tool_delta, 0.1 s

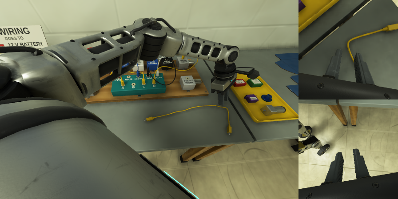R 509 248 -38, -11 95 28, 93 0 37, 21. L 336 408 300, 33 90 -29, -74 5 -67, 26. Base. Head 35 53. Camera 449, 0 80 60, 100 0 0

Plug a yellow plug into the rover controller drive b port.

R500500500 L499504453501498498500 B500500500 E500500
